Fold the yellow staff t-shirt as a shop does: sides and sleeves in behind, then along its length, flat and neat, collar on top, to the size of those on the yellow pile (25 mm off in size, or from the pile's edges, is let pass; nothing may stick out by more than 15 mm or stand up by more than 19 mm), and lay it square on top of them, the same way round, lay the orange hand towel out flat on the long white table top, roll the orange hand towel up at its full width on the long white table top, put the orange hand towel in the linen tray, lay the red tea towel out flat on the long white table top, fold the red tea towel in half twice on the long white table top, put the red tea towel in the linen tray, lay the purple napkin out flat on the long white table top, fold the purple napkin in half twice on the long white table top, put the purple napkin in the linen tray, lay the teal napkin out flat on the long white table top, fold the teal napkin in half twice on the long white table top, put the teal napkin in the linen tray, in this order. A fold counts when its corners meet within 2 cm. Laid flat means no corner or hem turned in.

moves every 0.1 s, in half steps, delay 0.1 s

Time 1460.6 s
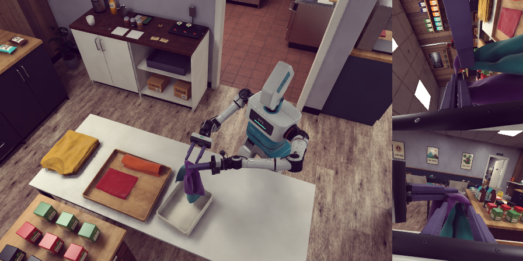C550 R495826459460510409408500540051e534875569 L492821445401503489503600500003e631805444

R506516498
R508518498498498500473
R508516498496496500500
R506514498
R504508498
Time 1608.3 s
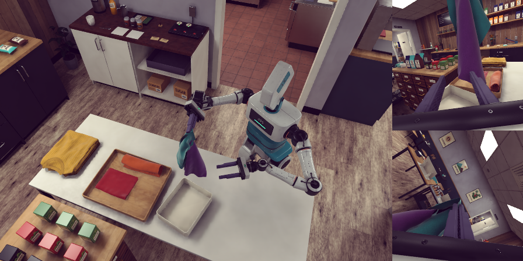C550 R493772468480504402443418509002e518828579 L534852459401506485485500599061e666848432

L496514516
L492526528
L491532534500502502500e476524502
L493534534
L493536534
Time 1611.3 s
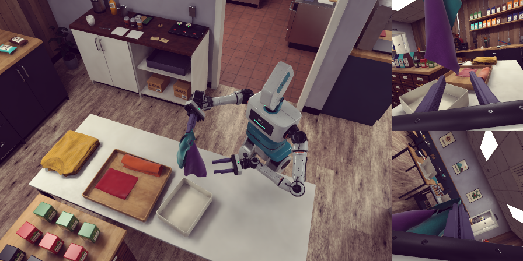C550 R493772468480504402443418509002e518828579 L527875481401497489489499599061e651872440

L466512493498510526483
L468512495498508524500e488540528
L468512495498508522497e480530526
L468504497498506514500
L468496501
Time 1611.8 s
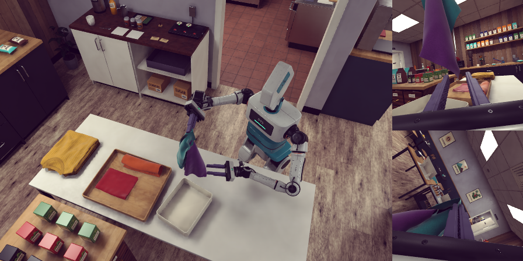C550 R492772468480504402443418509002e518828579 L517878479403476498498499600041e648881447

L466488501
L466490501500500500495
L466490499
L468490499
L480494500
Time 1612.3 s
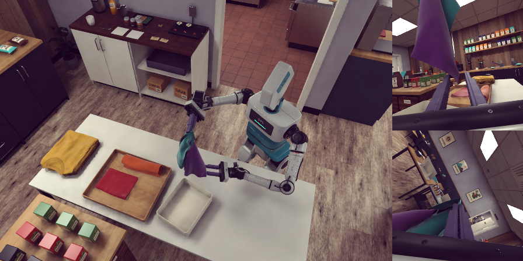C550 R492772468480504402443418509002e518828579 L508875479403475499499499600036e640881449

hold
hold
hold
hold
hold
hold
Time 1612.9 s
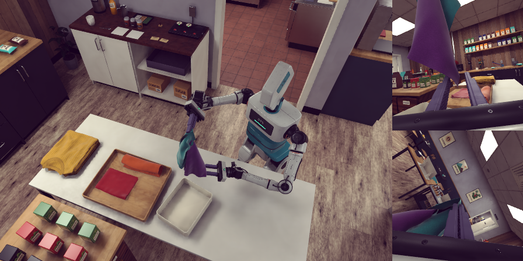C550 R493772468480504402443418509002e518828579 L506875479403475499499499600036e639881449

hold
hold
L496504498500500500484
L492508498500500500477
hold
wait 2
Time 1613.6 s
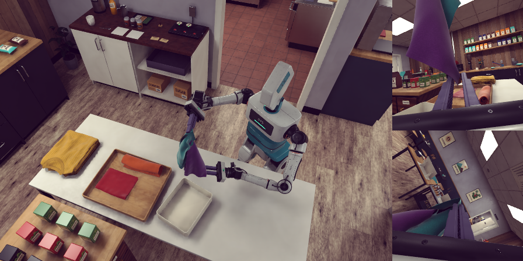C550 R492772468480504402443418509002e518828579 L505876479403475499499499600013e638881450

L500500500500500500495
hold
hold
hold
L500500500500500500495
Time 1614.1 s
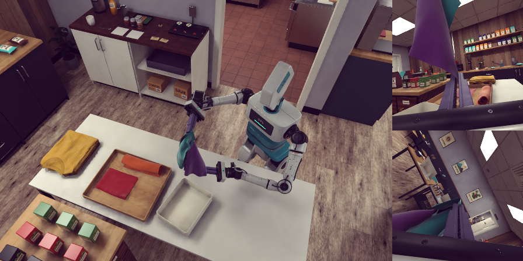C550 R493772468480504402443418509002e518828579 L505876479403475499499499600006e638881450

hold
hold
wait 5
R500508520502506502500 L504484500490498496500
R501516542504510504500 L508466502478496492500
R501518550504510504500 L510458504474496492500
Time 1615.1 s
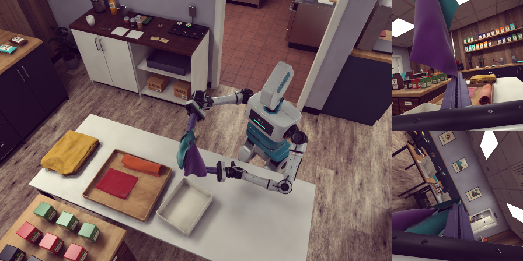C550 R493774472476504403445417510002e517830583 L506872479403477499497507600002e639879448

R501520546504510504500 L508460504474496492500e499452468
R501520544504510504500 L508460502474496490500
R501520546504512504500 L508460500474498490500
R501518548504512504500 L508460502474498492500
R501520546506510502500 L508460502474496492500
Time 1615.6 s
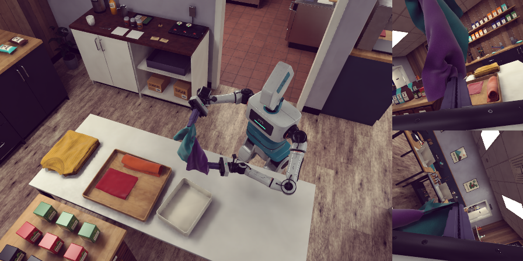C550 R493779485465506406449415513002e514834593 L509862480401485501496532595002e639865440

R501520544506510502500 L508460500474496490500
R501518546504512504500 L508460502474496490500
R501518548504512504500 L510460502474496490500e498430484
R501520548504510504500 L510460500476496492500e498428488
R501520546506510504500 L510460500476498492500e502432490
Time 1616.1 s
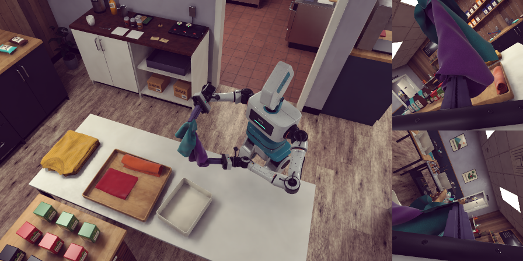C550 R493784498455509411453413515002e513837604 L511851480400493499496555584002e638847435

R503520546506512502500 L510462502474496490500
R505522550506512502500 L510462506474496490500
R507524554506510502500 L510462512474496490500
R509524558506508502500 L512464514472496490500
R509524558506510500500 L512466512472496490500
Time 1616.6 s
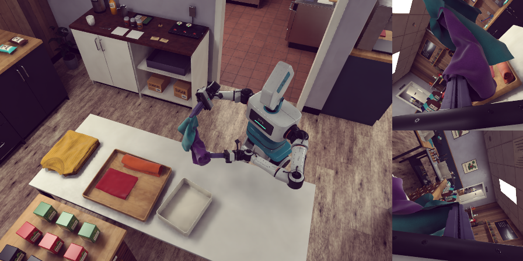C550 R495791513447512416457411515002e514839615 L514840482400501497499574567002e638829435

R509526556506510500500 L512466512472496490500
R509524556506510502500 L510466512472496490500e496430516
R509526556506510502500e513498554 L510466514474496490500e498430518
R509526558506510500500 L510466512474496490500e500434520
R511526558506510500500 L512464512472496490500
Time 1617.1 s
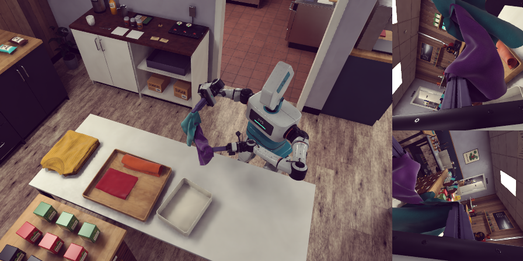C550 R497798529438515423459410515002e517839630 L518831485401508492504589545002e638811439

R511526558506510502500 L512464510472496490500
R509526556506510502500 L512464512474496490500
R509526556506510500500 L512466512474496490500
R509524558508510500500 L512464512472496490500
R509524558508510502500 L510464512472496490500
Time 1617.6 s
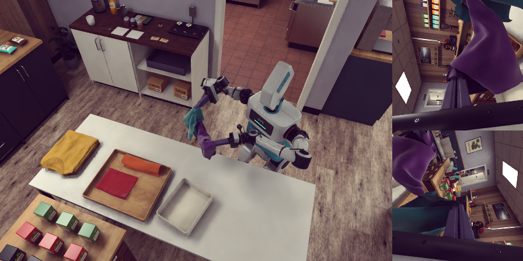C550 R500805545431519430461409513002e524839645 L521821488402514486511597521002e639795446

R509524558506510502500 L512464510474496492500e511444540
R509524554504508500500 L512466510476496492500e513448538
R507514532504506500500 L508478508484496494500e506470524
R502504510502502500500 Le500490510
hold
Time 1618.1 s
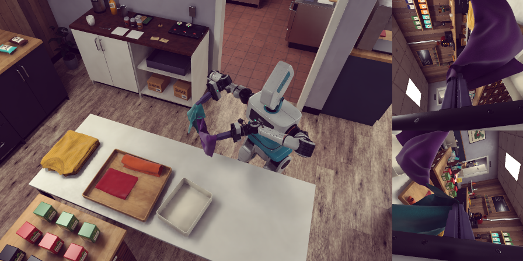C550 R502809555427521435463408512002e535836659 L524814490403516480516599504002e641785454

hold
hold
hold
hold
hold
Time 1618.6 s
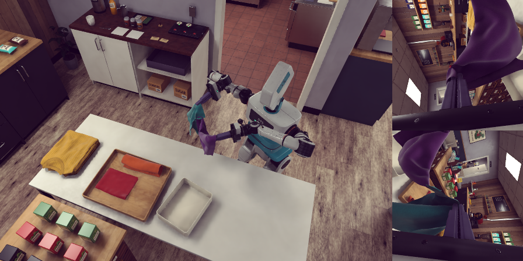C550 R502809555427521435463408513002e535836659 L523814490403516480516599504002e641785454

hold
hold
hold
hold
hold
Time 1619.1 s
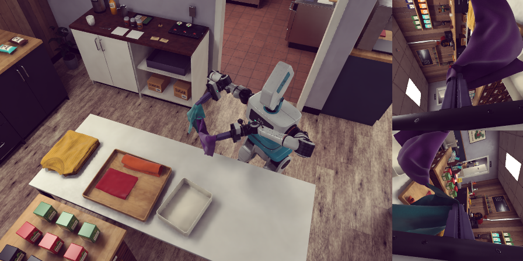C550 R502809555427521435463408513002e535836659 L523814490403516480516599504002e641785454

hold
hold
hold
hold
hold
